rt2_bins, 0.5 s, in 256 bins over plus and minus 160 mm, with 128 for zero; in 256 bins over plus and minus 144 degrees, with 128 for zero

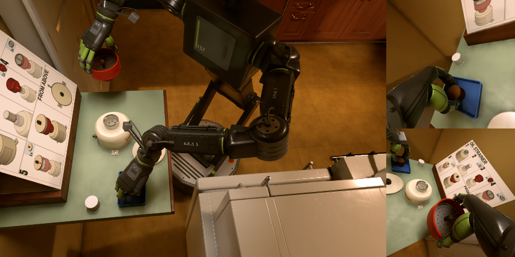R 381 -249 211, -1 0 -100, 100 5 -1, 96, tips 15 -9 124, 21 113 118, 4 112 122, -14 107 121, -28 107 101. L 587 100 53, -1 -2 -100, -100 -2 1, 41, tips 14 -17 124, 24 -74 125, 6 -73 125, -10 -42 56, -22 -42 51. Base. Camera 716 389 879, -44 -30 -85, -66 74 8

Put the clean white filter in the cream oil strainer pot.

0 128 128 128 128 128 128 13 128 128 128 128 128 128 128 127 129 129 127 128 128 128 128 195 96 147 129 128 120 38 128 137 128 127 118 128 128 117 128 128 129 133 128 129 131 128 128 128
